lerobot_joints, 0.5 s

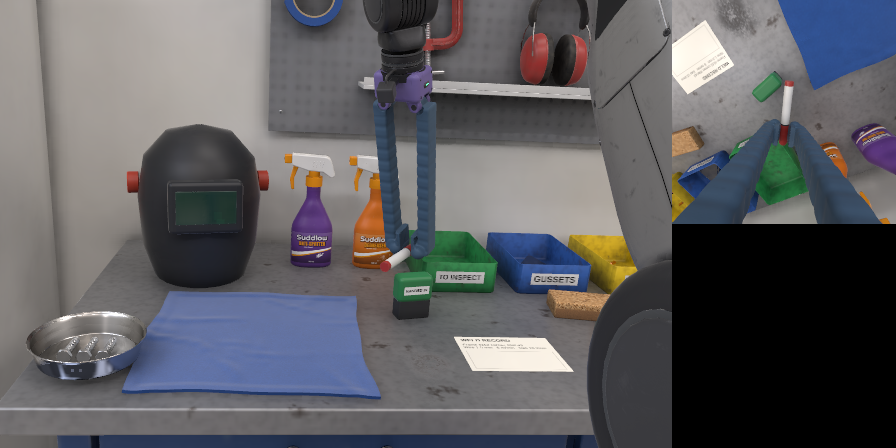R joints 38 33 96 -17 40 54, 607 -549 105, 5 -27 -96, 99 17 0, 15. Torso joints 164. Camera 30 349 435, 61 -74 -28, -76 -65 5
{"j1.pos": 38.1, "j2.pos": 32.8, "j3.pos": 96.4, "j4.pos": -16.9, "j5.pos": 40.0, "j6.pos": 54.3, "grip.pos": 8, "t1.pos": 163.8}

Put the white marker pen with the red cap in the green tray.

{"j1.pos": 44.9, "j2.pos": 34.6, "j3.pos": 88.6, "j4.pos": -6.9, "j5.pos": 42.2, "j6.pos": 21.7, "grip.pos": 0, "t1.pos": 163.7}
